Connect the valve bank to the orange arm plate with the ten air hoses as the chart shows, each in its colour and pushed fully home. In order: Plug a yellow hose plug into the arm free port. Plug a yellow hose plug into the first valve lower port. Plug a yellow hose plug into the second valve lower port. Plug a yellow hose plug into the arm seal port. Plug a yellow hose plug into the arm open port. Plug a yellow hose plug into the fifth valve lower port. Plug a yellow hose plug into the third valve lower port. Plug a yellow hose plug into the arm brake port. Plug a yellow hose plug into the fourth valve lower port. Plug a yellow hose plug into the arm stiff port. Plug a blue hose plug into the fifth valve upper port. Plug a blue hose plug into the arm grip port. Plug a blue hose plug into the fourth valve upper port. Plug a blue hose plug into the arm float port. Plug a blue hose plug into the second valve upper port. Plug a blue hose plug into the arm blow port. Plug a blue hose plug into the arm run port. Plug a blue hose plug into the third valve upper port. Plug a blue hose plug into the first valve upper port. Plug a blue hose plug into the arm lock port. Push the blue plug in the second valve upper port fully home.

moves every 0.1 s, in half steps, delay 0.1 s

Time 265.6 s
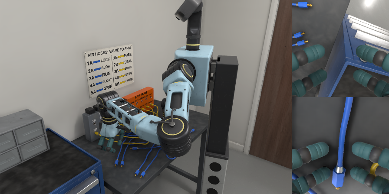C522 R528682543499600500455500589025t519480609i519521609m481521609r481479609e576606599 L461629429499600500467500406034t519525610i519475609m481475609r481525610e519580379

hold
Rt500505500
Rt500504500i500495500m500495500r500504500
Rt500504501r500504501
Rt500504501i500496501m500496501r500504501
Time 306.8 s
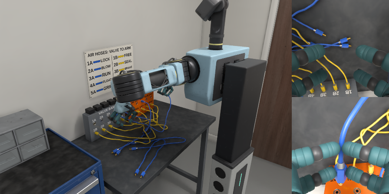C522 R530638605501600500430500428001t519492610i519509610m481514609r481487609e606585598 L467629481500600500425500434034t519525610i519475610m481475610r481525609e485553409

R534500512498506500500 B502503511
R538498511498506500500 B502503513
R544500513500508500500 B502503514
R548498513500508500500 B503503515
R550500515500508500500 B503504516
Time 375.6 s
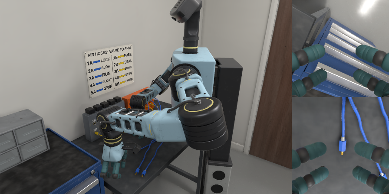C522 R486662500501600501571500430027t519478609i519521609m481521608r481479608e519608568 L470629394500600500485500401034t519525610i519475610m481475610r481525609e530553350

R504608488498508502500t500500501i500499500m500499500r500501500
R502592492t500500501i500501501m500501501r500499501
R502570498
R502548500
R502528502
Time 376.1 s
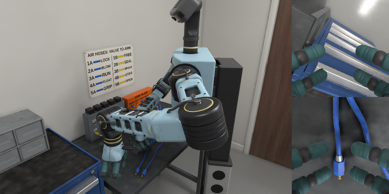C522 R486680498501600501568500427025t519479609i519520609m481520609r481480609e521611564 L470629394500600500485500401034t519525610i519475610m481475610r481525609e530553350

R502514502
Rt500499500
hold
hold
Rt500504501i500496501m500496501r500504501
hold
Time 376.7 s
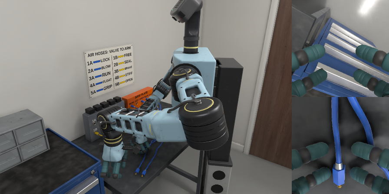C522 R486682498500600500568500427024t519480608i519520608m481520608r481480608e522611564 L470629394500600500485500401034t519525610i519475610m481475610r481525609e530553350

Rt500504501i500496501m500496501r500504501
Rt500504501i500496501m500496501r500504501
Rt500504501i500496501m500496501r500504501
Rt500504501i500496501m500496501r500504501
Rt500504501i500496501m500501501r500499501
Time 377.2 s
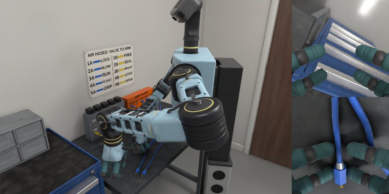C522 R486682498500600500568500427010t519487608i519513608m481514608r481486608e521611564 L470629394500600500485500401034t519525610i519475610m481475610r481525609e530553350

Rt500504501i500496501
Rt500504501i500496501
Rt500504501i500496501
Rt500500501i500500501r500500501
Rt500504497i500493496m500493496r500507496
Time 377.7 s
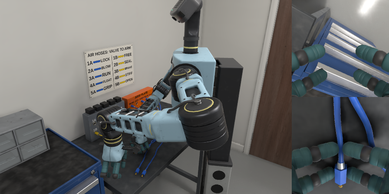C522 R486682498500600501568500427003t519491609i519510609m481515609r481485609e521611564 L470629394500600500485500401034t519525610i519475610m481475610r481525609e530553350

R504508502t500508493i500487489m500486490r500514490
R504500502t500511490i500483485m500482486r500517486
R504488502t500511491r500516487
R502474504500500500500t500511492i500484487
R502456504
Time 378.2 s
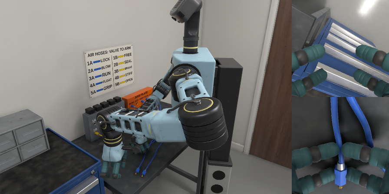C522 R486681498501600501568500427001t519491608i519509607m481512607r481488607e521611564 L470629394500600500485500401034t519525610i519475610m481475610r481525609e530553350

R502442504r500515488
R502434502
R500440500
R500452500
hold
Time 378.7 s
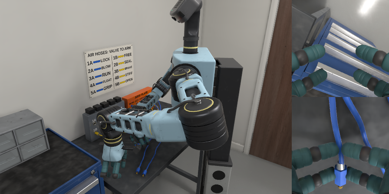C522 R486670498500600500568500427001t519492608i519509607m481512607r481488607e520609566 L470629394500600500485500401034t519525610i519475610m481475610r481525609e530553350

R502486502
hold
hold
hold
hold
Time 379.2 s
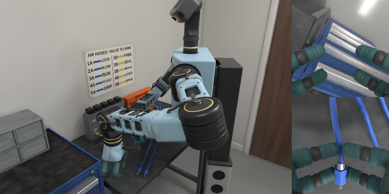C522 R486668498501600501568500427001t519492608i519509608m481512607r481488607e520609567 L470629394500600500485500401034t519525610i519475610m481475610r481525609e530553350

hold
R496486506500510500500
R488470512500522500500
R476444522500542500500
R468422530500560500500
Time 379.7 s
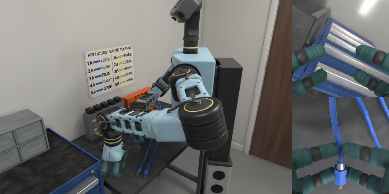C522 R485665499501600501563500422001t519492608i519509607m481512607r481488607e519608567 L470629394500600500485500401034t519525610i519475610m481475610r481525609e530553350

R461408539500574500500
R455404547500582500500
R451412557502586500500
R449424565502588500500e484474524
R447436573502588500500e477458538
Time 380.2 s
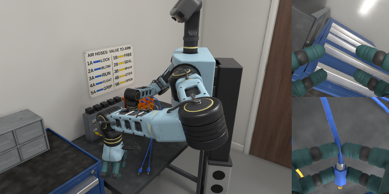C522 R476648507501600500517500401000t519492608i519508607m481512607r481488607e518606570 L470629394500600500485500401034t519525610i519475610m481475610r481525609e530553350

R443446577500588500500e475446546
R437458581500584500500e481448544
R433474585500576500500e488460534
R427498589500564500500
R423520593500552500500
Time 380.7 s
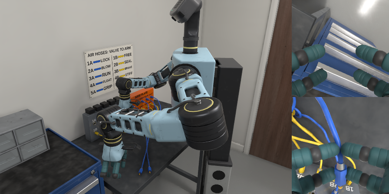C522 R463639522501600500460500408000t519492608i519508607m481512607r481488607e515597578 L470629394500600500485500401034t519525610i519475610m481475610r481525609e530553350

R425544585500540500500
R433562573500528500500
R447572553
R460570537
R476556522
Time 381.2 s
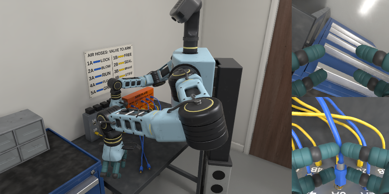C522 R449649537503600499440501420000t519492608i519508607m481512607r481488607e514597577 L470629394500600500485500401034t519525610i519475610m481475610r481525609e530553350

R486540514
hold
R500510504500500502500
hold
hold
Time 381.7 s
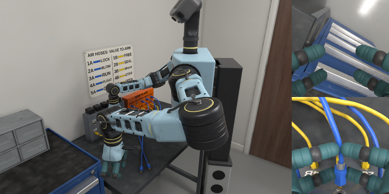C522 R446655539502600499440500420000t519492608i519508607m481512607r481488607e514598576 L470629394500600500485500401034t519525610i519475610m481475610r481525609e530553350

hold
R494498508
R488496514
R482496518498500498500
R482498516
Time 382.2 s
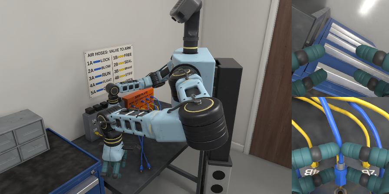C522 R445655541502600499440500420000t519492608i519508607m481512607r481488607e513597576 L470629394500600500485500401034t519525610i519475610m481475610r481525609e530553350

R484500516
R484500516
R482498518
R480498518
R480498520
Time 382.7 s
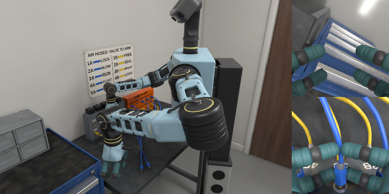C522 R441655544503600498440500420000t519492608i519508607m481512607r481488607e511597575 L471629393500600500485500401034t519525610i519475610m481475610r481525609e530553350

R480500520
R482500518
hold
R496500506500502502500
R500500502
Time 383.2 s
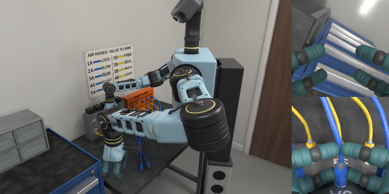C522 R440655544502600499440500420000t519492608i519508607m481512607r481488607e510596574 L471629393499600500485500401034t519525610i519475610m481475610r481525609e530553350

R502500502
hold
hold
hold
hold
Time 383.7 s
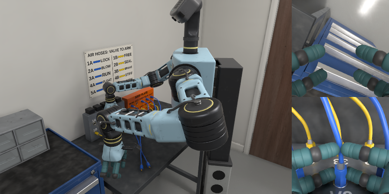C522 R440655544502600499439500420000t519492608i519508607m481512607r481488607e510596575 L470629394500600500485500401034t519525610i519475610m481475610r481525609e530553350

hold
Rt500508493i500487489m500486489r500513489
R500498504t500499498i500498496m500496496r500504496
Rt500487501i500512501m500508501r500492501
Rt500484502i500517502m500512502r500487502
Rt500485502i500517502m500513502r500487502
Rt500493501i500509501m500508501r500492501
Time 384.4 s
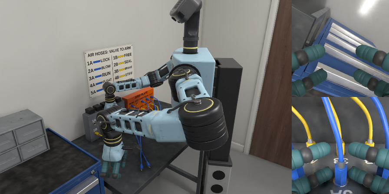C522 R440655545502600499439500421029t519477609i519522609m481522609r481478609e510596575 L470629394500600500485500401034t519525610i519475610m481475610r481525609e530553350

Rr500497501
Rm500501500
hold
hold
R502494500
R506480496
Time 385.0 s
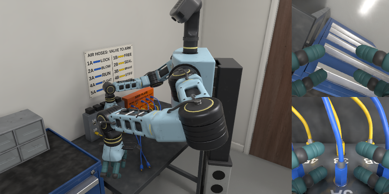C522 R440655545502600498439500421034t519475609i519525609m481525609r481475610e510596575 L470629394500600500485500401034t519525610i519475610m481475610r481525609e530553350

R516460490500498500500
R532440480500496500500
R546436465502484500500
R555446445500468500500
R561466425500448500500
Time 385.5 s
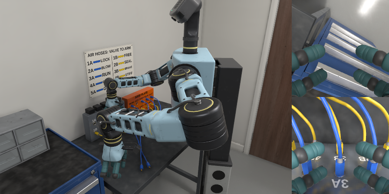C522 R445645540501600499445500417034t519475609i519525609m481525609r481475610e512595578 L470629394500600500485500401034t519525610i519475610m481475610r481525609e530553350

R563484409500430498500
R563494401500418498500
R563502399500412498500
R561504399500412498500
R561502401500412500500
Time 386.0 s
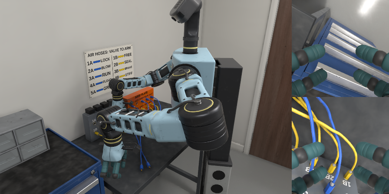C522 R457644521501600501495501400034t519475609i519525609m481525609r481475610e511597575 L470629394500600500485500401034t519525610i519475610m481475610r481525609e530553350

R561504401498412500500
R561508403498410500500
R559516403498412498500
R559522403500412498500
R559528403500412498500
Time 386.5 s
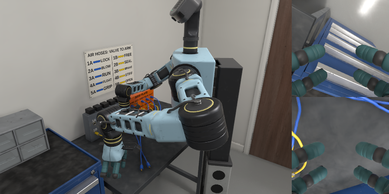C522 R469646501501600502553501415034t519475609i519525609m481525609r481475610e506599567 L470629394500600500485500401034t519525610i519475610m481475610r481525609e530553350

R561530405498412500500
R563532407498412500500
R563532407498412500500
R563532405498412500500
R561530405498414500500
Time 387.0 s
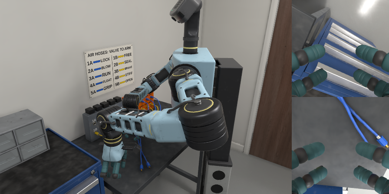C522 R481653482500600502592500462034t519475609i519525609m481525609r481475610e501600555 L470629394500600500485500401034t519525610i519475610m481475610r481525609e530553350

R553526415498426500500
R543520433498442500500
R529514458498460500500
hold
hold
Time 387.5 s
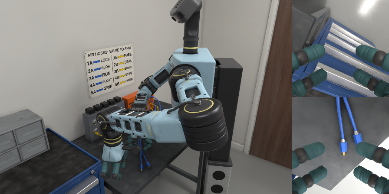C522 R489657470500600502600500500034t519475609i519525609m481525609r481475610e499601545 L470629394500600500485500401034t519525610i519475610m481475610r481525609e530553350

hold
hold
R502500500500500500500
hold
hold
R504520498t500505500i500495500m500495500r500504499
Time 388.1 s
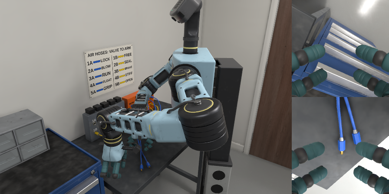C522 R489657469500600501600500501034t519475609i519525609m481525609r481475610e499601545 L470629394500600500485500401034t519525610i519475610m481475610r481525609e530553350

R506544494500498500500
R506576490t500505500i500495500m500495500r500504500
R506596490t500502500i500498500m500498500r500503500
R504598492498498502500t500504498i500495498m500495498r500506498
R506588498498498502500t500502500i500498500m500498500r500503500
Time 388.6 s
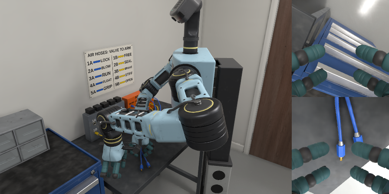C522 R489669467501600502600499502023t519480609i519520609m481520609r481479609e502604541 L470629394500600500485500401034t519525610i519475610m481475610r481525609e530553350

R504568502t500504498i500495497m500495497r500505497
R502548502t500500501i500500501m500500501r500500501
R502528502
hold
hold
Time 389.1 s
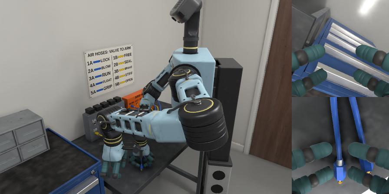C522 R490681467500600501600500503018t519483609i519517609m481517609r481482609e504607539 L470629394500600500485500401034t519525610i519475610m481475610r481525609e530553350

hold
Ri500501501
hold
Rt500499500i500502501m500502500r500499500
R502498500t500490503i500513504m500512503r500490503
R502498498t500489503i500515504m500515504
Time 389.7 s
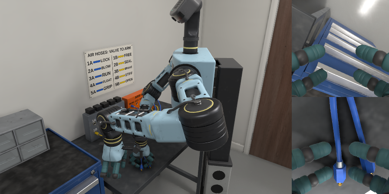C522 R490681467500600501600500503023t519480610i519519609m481520609r481480610e504607540 L470629394500600500485500401034t519525610i519475610m481475610r481525609e530553350

R502498498498498500500i500516504m500514504
Rt500497501i500511502m500508502
R504500500m500502500
R512500500
R510500500m500500499
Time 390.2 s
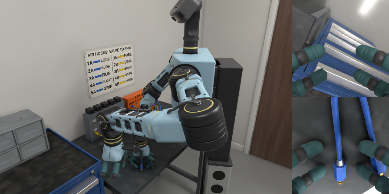C522 R490680467500600500600500504041t519472613i519529613m481529613r481473612e504607539 L470629394500600500485500401034t519525610i519475610m481475610r481525609e530553350

R502500500
R496500500i500507500m500499500
Ri500506500
hold
hold
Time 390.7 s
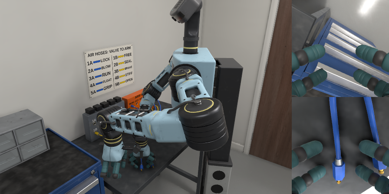C522 R490680466500600500600500504041t519472613i519529613m481528613r481472612e504607539 L470629394500600500485500401034t519525610i519475610m481475610r481525609e530553350

R500500502m500501500
Ri500505499
Rt500504496i500498496m500497496r500504497
Rt500508497i500492496m500492497r500508497
Rt500505498i500495498m500495498r500504498
Rt500503498i500493497m500494497r500505497
Rt500502499i500497499m500497499r500503499
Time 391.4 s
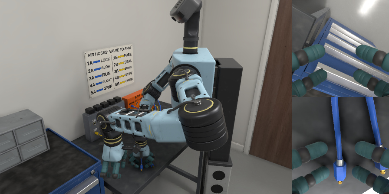C522 R490681466500600500600500504027t519478609i519522609m481521609r481479609e504607539 L470629394500600500485500401034t519525610i519475610m481475610r481525609e530553350

Rt500504498i500495497m500494497r500505497
Rt500508496i500490494m500490494r500510494
Rt500502499i500496498m500497499r500503499
R502500502t500498502i500502502m500503502r500497502
R500506504500502502500r500495504
R500512506502502502500
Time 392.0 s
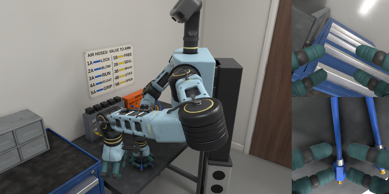C522 R490681467500600500600500503021t519481609i519518608m481518608r481482608e504607539 L470629394500600500485500401034t519525610i519475610m481475610r481525609e530553350

hold
R500506504
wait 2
Rt500501501i500500501m500500501r500500501
Rt500505501i500496501m500496501r500504501
hold
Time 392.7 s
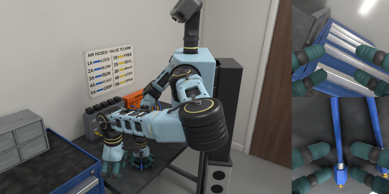C522 R489682467499600501600501503020t519482609i519519609m481519609r481482609e504607539 L470629394500600500485500401034t519525610i519475610m481475610r481525609e530553350

Rt500505500i500495500m500495500r500505500
Rt500505500i500495500m500495500r500505500
Rt500505500i500495500m500501500r500500501
Rt500505500i500495500r500499500
Rt500505500i500495500m500501500
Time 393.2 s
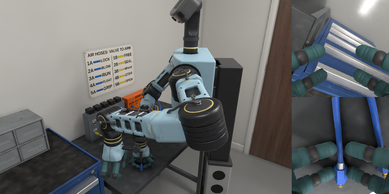C522 R489682467499600501600501503006t519490609i519512609m481515609r481486609e504607539 L470629394500600500485500401034t519525610i519475610m481475610r481525609e530553350

Rt500505500i500495500
Rt500500501i500499500
Rt500505496i500492495m500492496r500508496
Rt500509492i500486489m500485490r500515490
Rt500512489i500482484m500482486r500518486
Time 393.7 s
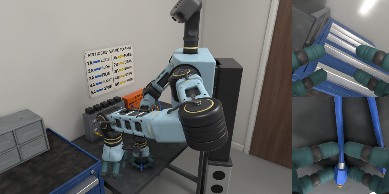C522 R489682467499600501600501503003t519492609i519510609m481515608r481487608e504607539 L470629394500600500485500401034t519525610i519475610m481475610r481525609e530553350

R504498502t500511491i500483486m500484488r500516488
R504492502t500509492i500486489m500487491r500512491
R504478502t500508494i500489492m500490494r500510494
R502464502t500506496i500491494m500493496r500507496
R502450502t500504498i500494497m500496498r500504498
R502436502t500503498i500496498m500498499r500502499
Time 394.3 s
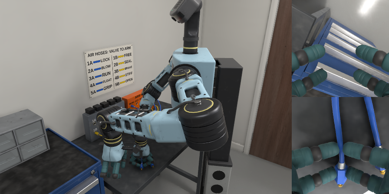C522 R489678467499600501600501503002t519492609i519510609m481514608r481488608e503606540 L470629394500600500485500401034t519525610i519475610m481475610r481525609e530553350

R502436502
R502446502m500497498
R502464502
hold
hold
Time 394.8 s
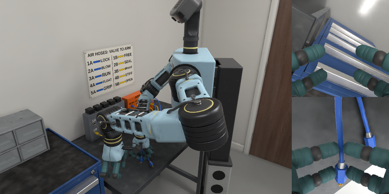C522 R489668467499600501600501503003t519491609i519510609m481515609r481487609e501604542 L470629394500600500485500401034t519525610i519475610m481475610r481525609e530553350

hold
hold
R502498502500502500500
R496492504500510500500
R486482506500520498500
R472468508500540498500
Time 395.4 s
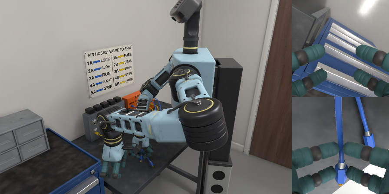C522 R489667467499600501600501500003t519491609i519510609m481515609r481487609e501604542 L470629394500600500485500401034t519525610i519475610m481475610r481525609e530553350

R458454509500556500500
R446444509500572500500
R440438511500578500500
R438436513500582500500
R438438517500584502500
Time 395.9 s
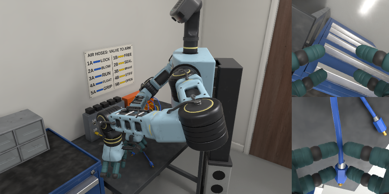C522 R479657469501600501591500459003t519491609i519510609m481515609r481487609e500602542 L470629394500600500485500401034t519525610i519475610m481475610r481525609e530553350

R434442525500584502500
R432448533500586502500
R431452543500586500500
R431456551500584500500
R431458555500584500500
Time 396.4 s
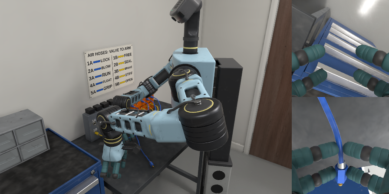C522 R466646474501600500553500415003t519492609i519510609m481515609r481487609e498601543 L470629394500600500485500401034t519525610i519475610m481475610r481525609e530553350

R429458559500584502500
R429462563502584502500
R429466569502584502500
R435474579502584500500
R441482591500584502500
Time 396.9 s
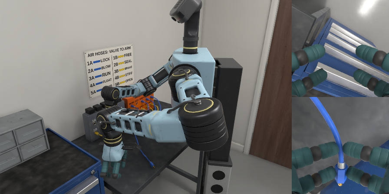C522 R451639486501600500498500400003t519492609i519510609m481515609r481487608e497599546 L470629394500600500485500401034t519525610i519475610m481475610r481525609e530553350

R447492599500580502500
R449500605502572502500
R449514605502558502500
R449528601502544504500
R451548587502528504500
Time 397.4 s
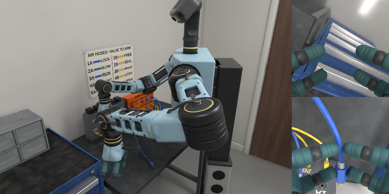C522 R439639505501600500450500414003t519492609i519510609m481515608r481487608e499598553 L470629394500600500485500401034t519525610i519475610m481475610r481525609e530553350

R455562571502516504500
R463570551502508504500
R470568534
R480554520
R488538510
